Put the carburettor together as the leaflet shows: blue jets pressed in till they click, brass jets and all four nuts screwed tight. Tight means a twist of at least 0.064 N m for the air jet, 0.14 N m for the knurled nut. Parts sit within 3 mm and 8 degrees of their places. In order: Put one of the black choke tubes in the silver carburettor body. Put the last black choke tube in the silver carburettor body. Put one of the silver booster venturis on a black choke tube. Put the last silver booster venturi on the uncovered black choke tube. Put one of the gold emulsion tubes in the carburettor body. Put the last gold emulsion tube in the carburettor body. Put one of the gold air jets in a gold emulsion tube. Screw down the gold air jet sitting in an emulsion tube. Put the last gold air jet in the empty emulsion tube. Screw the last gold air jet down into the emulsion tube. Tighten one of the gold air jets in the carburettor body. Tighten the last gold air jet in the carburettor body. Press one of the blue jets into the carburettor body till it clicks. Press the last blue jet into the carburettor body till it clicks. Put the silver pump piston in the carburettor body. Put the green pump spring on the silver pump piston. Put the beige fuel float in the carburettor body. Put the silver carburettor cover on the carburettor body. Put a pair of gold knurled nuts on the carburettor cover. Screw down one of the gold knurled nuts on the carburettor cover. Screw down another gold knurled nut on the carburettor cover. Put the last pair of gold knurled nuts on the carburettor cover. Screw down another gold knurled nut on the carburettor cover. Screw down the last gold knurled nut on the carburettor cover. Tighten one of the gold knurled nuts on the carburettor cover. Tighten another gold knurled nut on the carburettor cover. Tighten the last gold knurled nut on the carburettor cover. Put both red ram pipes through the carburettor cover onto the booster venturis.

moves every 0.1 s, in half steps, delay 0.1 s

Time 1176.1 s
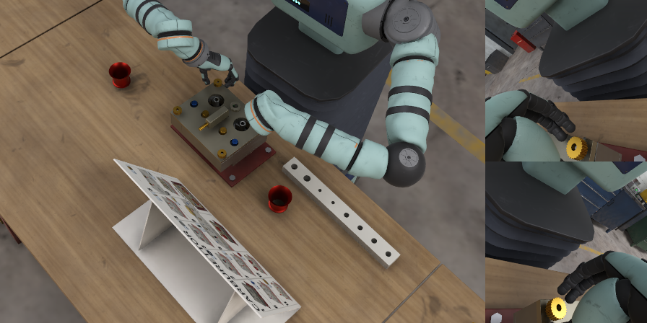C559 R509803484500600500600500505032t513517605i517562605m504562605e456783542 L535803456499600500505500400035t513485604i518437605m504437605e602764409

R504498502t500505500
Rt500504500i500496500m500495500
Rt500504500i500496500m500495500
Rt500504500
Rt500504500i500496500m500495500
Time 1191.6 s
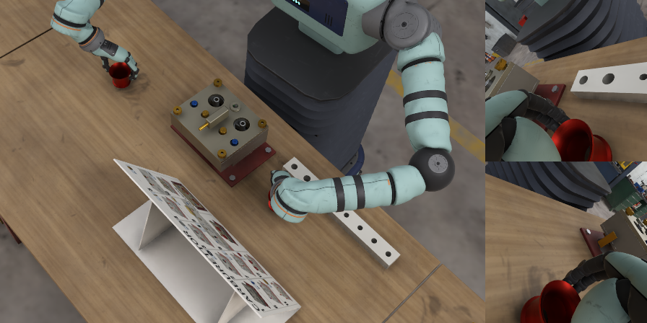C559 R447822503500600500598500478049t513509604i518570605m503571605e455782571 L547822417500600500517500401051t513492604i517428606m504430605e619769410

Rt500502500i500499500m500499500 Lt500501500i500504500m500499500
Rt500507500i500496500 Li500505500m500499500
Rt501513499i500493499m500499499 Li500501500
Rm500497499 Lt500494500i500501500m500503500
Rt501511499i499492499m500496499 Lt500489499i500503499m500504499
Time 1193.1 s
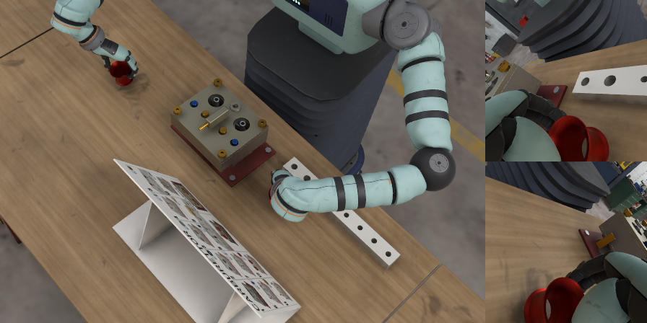C559 R447821503500600500598500478041t512512605i518566605m503566605e454781572 L547820417500600500517500401041t513488604i518434605m503435605e619768410

R500488502 L502488500
R502488502 L502490502
R502488502 L502490502
hold
hold
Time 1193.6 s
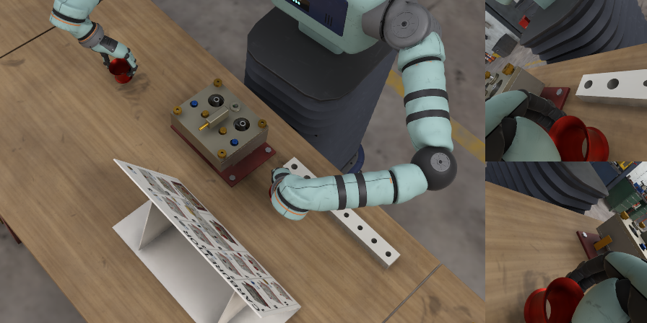C559 R447818504500600500598500478041t512513605i518566605m503566605e454780572 L548818417500600500517500401041t513488604i518434605m503435605e619767409

hold
R504490500500500502500 L500490502498500502500
R506482499 L498480504
R506476501500500504500 L502468504496500502500
R506470501499500506500 L505456506492500503500
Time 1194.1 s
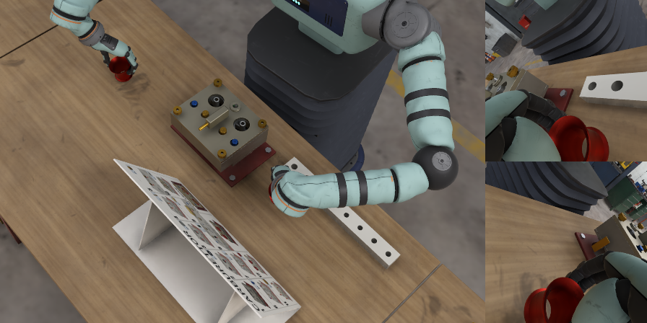C559 R447816503498600500598502478041t512513605i518566605m503566605e453778572 L547814418499600498517499401041t513488604i518434605m503435605e620765409

R508460499499500506500 L503444508490500503500
R510452497499500506500 L501438508490500503500
R510450497497500506500e494482497 L499438508492500503500
R512450497497500508500 L497436508492500505500
R512450499497500508500 L495436509490500505500
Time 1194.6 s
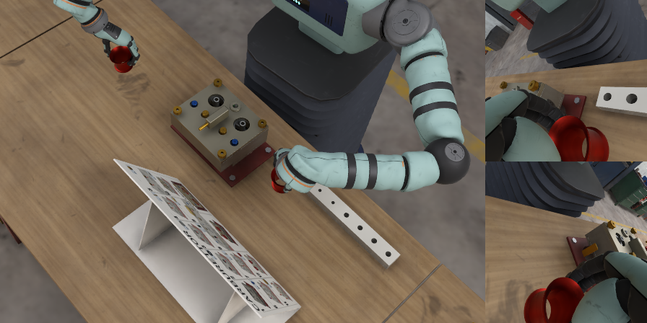C559 R449804502491600498597508478041t512513605i518566605m503566605e451772574 L547798419495599489517490402041t513488604i518434605m503435605e622756408

R512450499497500508500 L493442513490500503500
R516450496497498508500 L483456530494500503500
R522452496499500508500 L471472549
R529460493499500506500 L466484562
R537470492 L467492566
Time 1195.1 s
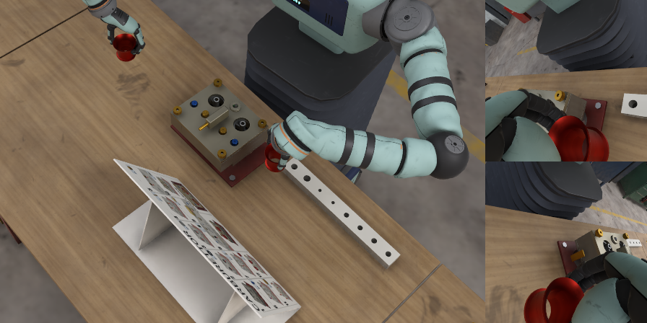C559 R454791501483598496596516478041t512513605i518566605m503566605e449765574 L540788429494599484518486403041t513488604i518434605m503435605e616751407

R546482495 L465498566
R552490497 L465498566
R552492495e501512488 L467498566
R550494493 L468498564
R548496493 L472498555
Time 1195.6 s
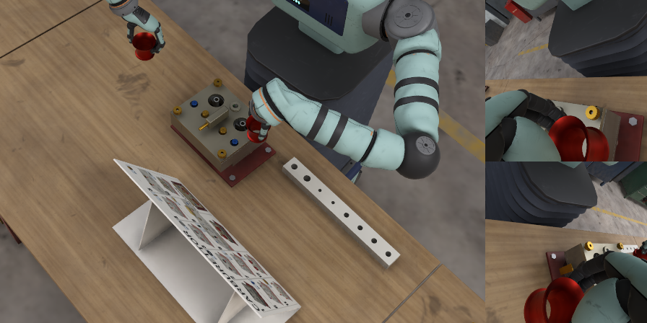C559 R467789499483598496596516478041t512513605i518566605m503566605e449765572 L530789447494599484518486403041t513488604i518434605m503435605e602752408

R546498493 L474496545
R541498492 L480496536
R535498492 L487496528
R530498495 L492502517
R524496498 L495508511
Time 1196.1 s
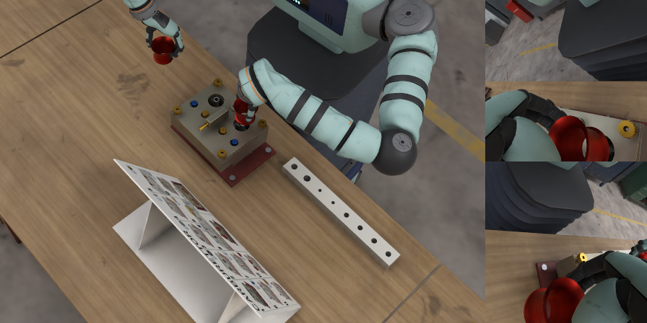C559 R477789497483598496596516478041t512513605i518566605m503566605e449766568 L525789456494599485517486403041t513488604i518434605m503435605e594753409

R520496498 L499512506
R518496498 L502512502
R512496499 L502510500
R508498499 L502506500
hold
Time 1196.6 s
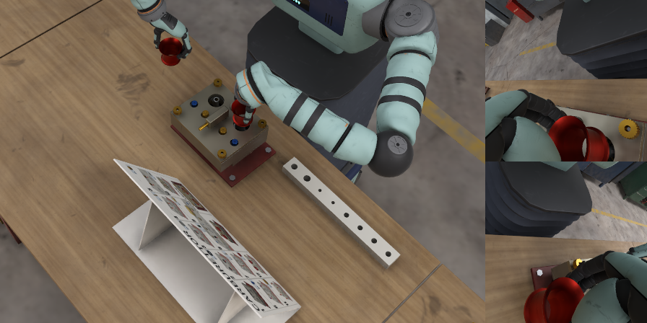C559 R480789496483598496596515478041t513513605i518566605m503566605e449767567 L524792456494599485518486403041t513488604i518434605m503435605e593755409

R502496500
R502496500
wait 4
L504498500
hold
hold
hold
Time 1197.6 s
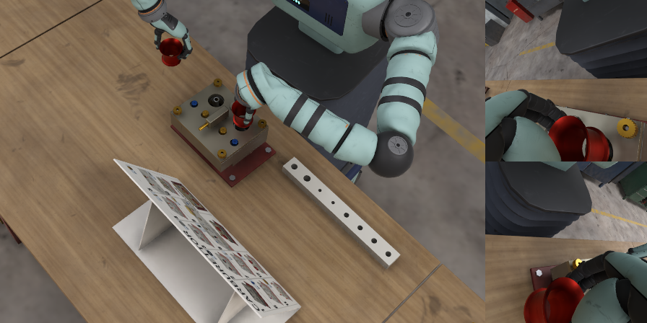C559 R480789496483598496596515478041t513513605i518566605m503566605e449767566 L524793456493599485518486403041t513488604i518434605m503435605e593755409

L502498500
L500502500
Rt502511498 L500504500
L500506502
L500504502
L500504500
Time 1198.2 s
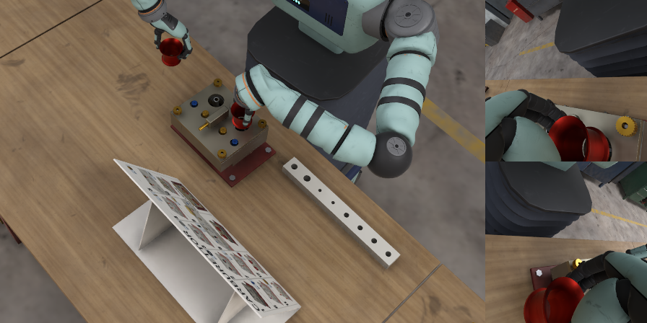C559 R480789496483598496596515478041t513513604i518566605m503566605e449767566 L524794456494599485518486403041t513488604i518434605m503435605e593757410

L502502500
L502500502
L502500502
hold
hold
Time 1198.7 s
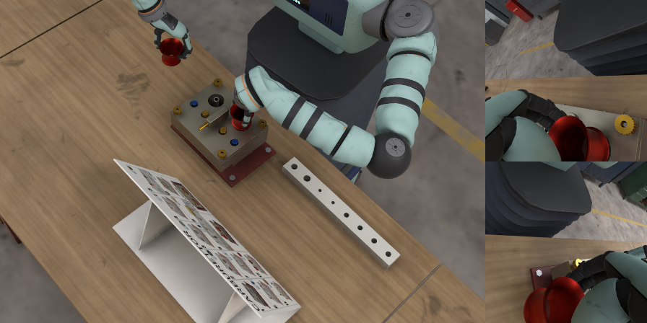C559 R480789496483598496596515478041t513513604i518566605m503566605e449767566 L524795456494599485518486403041t513488604i518434605m503435605e593757410

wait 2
L504498500
L504500500
L504502500
L504502500
L502502500
Rt500511498i499492499m500496499 L500502502t502488499i499507500m500504499
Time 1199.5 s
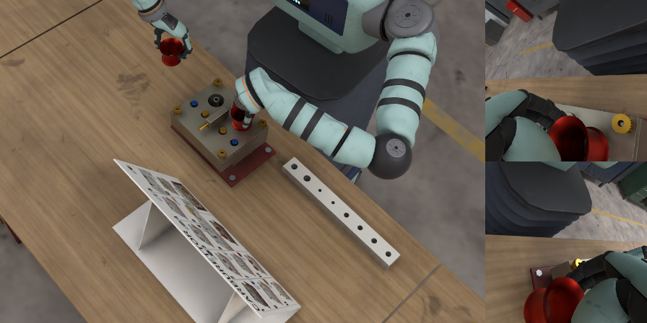C559 R480789496483598496596515478038t514515604i518565605m503565605e449767566 L524796456493599485518486403038t513486604i518435605m503436605e594758410

L502504502
L502504502
L502502502t500490498i499508499m500504499
L502502502
L502502502
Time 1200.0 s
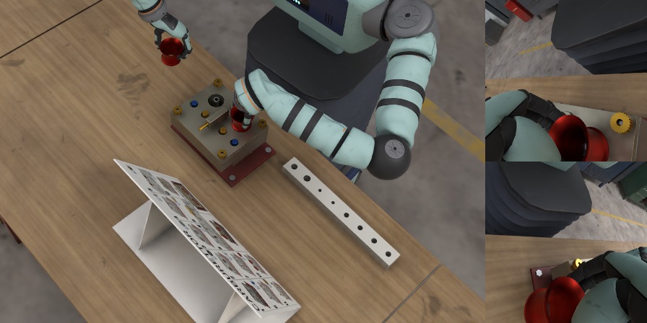C559 R480789496483598496596515478037t513515604i517565605m503564605e449767566 L524798456494599485518486403037t514486605i517435605m503437605e593759410

hold
L502496500
hold
L502498502
hold
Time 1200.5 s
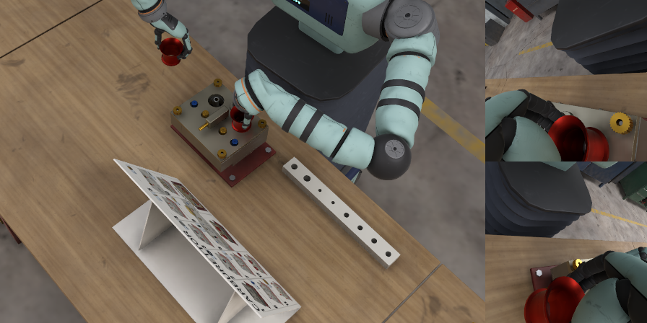C559 R480789496483599496596515478037t513515604i517565605m503564605e449767566 L524798456494599485518486403037t514486604i517436605m503437605e593759410

hold
hold
Rt499510499i500492499
L502498500
L502500500t499489498i500507499
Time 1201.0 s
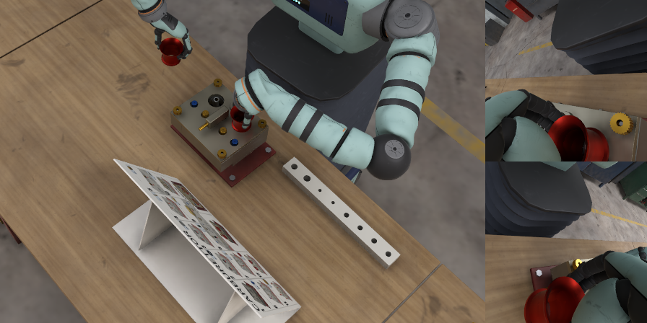C559 R480789496483598496596515478037t512515604i517565605m503564605e449767566 L524798456493599485518486403037t514486604i517436605m503437605e593759410

L504502500
hold
L502502500
L502502498
L504502498
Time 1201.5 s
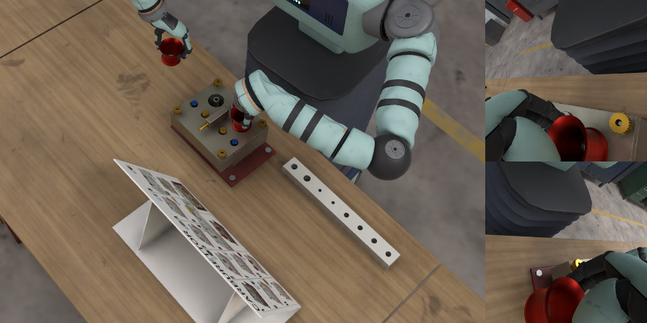C559 R480789496483598496596515478037t512515604i517565605m503564605e449767566 L524798456493599485518487403036t513486604i517436605m503437605e594760410

hold
L502502500
hold
hold
L502498500500500500500
Rt502510498
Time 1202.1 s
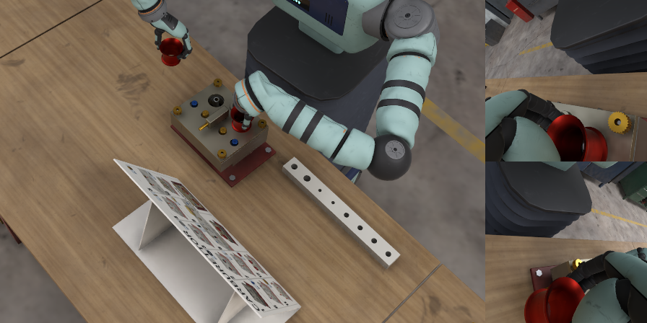C559 R480789496483598496596515478037t512515604i517565605m503564605e449767566 L524799456493599486518487402036t513485604i517436605m503437605e594760410

hold
hold
hold
L502498500500500500500
hold
hold
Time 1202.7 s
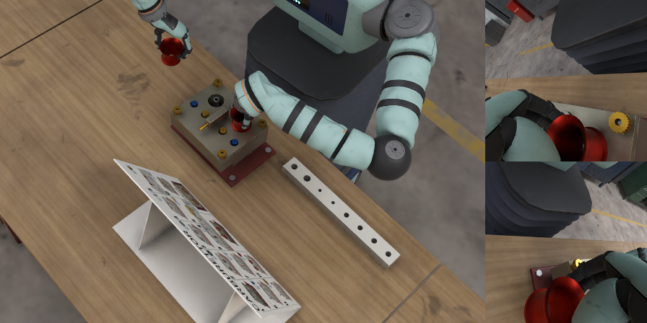C559 R480789496483598496596515478037t513515604i517565605m503564605e449767566 L524799456494599486518487402036t513485604i517436605m503437605e594760410

hold
Lt500494500i500504500m501502500
Lt500499500i500501500m500501500
Lt500501500i500499500m500499500
Lt500501500i500499500m500498500
Lt500502500i500498500m500497500
Lt500502500i500497500m500497500
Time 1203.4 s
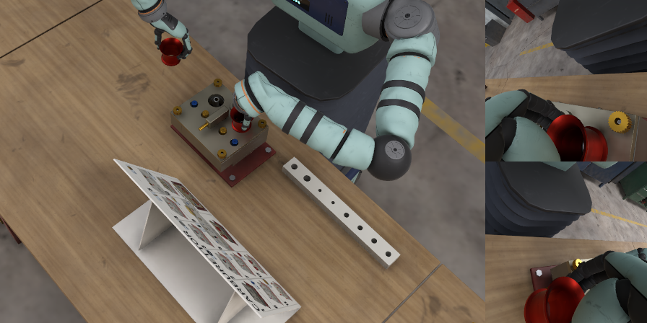C559 R480789496483599496596515478037t513515604i517565605m503564605e449767566 L524799456494599486518487402040t512487604i517434605m503435605e594760410

Lt500508500i500492500m500492500
Lt500512500i500488500m500487500
L502496502t500514500i500487500m500486500
hold
hold
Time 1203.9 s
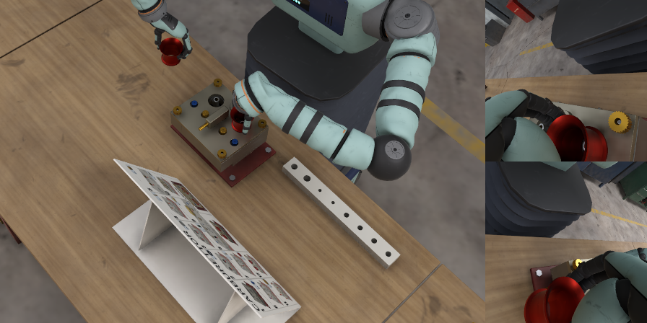C559 R480789496483598496596515478037t513515604i517565605m503564605e449767566 L524799456494599486518487402069t512501604i517419605m503420605e594760410

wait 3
Li501500500
hold
hold
R502496500502500500500 L502492502498500500500
R504496500504500502500 L502484502
R506498499504500502500 L502476502
R506498499504500500500 L502468502
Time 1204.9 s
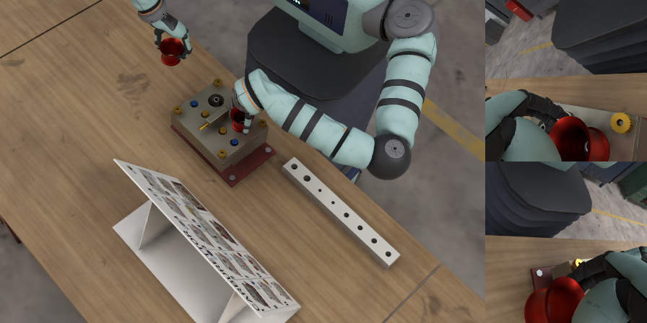C559 R480789496483598498596516479037t513515604i517565605m503564605e448766565 L524797456494599485518486403072t512503604i518418605m503419605e593758410

R504496500504500500500 L502464500
R504496500504500502500 L506464497
R506498497506500501500 L512468495
R506498497 L517472490500496500500
R504496498504500500500 L528478479502492500500
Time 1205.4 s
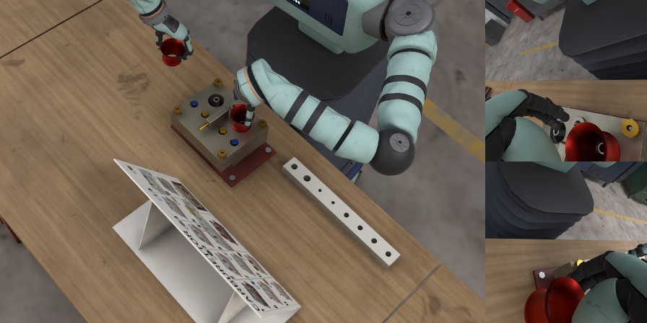C559 R481789495483598502596517479037t513515604i517565605m503564605e448765563 L525788455494599485518486403072t512503604i518418605m503419605e595752409

R504496500506500501500 L541484468506488499500
R506496497 L554490456508484499500
R508496497504500500500 L565492447508482497500
R508496497506500499500 L570492442508482497500
R506496497504500502500 L570492442508482497500
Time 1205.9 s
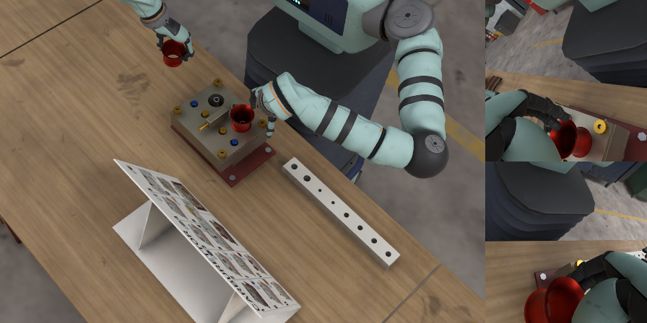C559 R482789495483598507596518480037t513515604i517565605m503564605e448763560 L538785444496599490532491405072t512503604i518418605m503419605e617749407

R504498498504500502500 L568492443508480497500
R504498498506500501500 L569492445506480497500
R504498498 L563492451506484497500
R504498500504500500500 L554492458506486497500
R504498500504500500500 L541494466504488498500
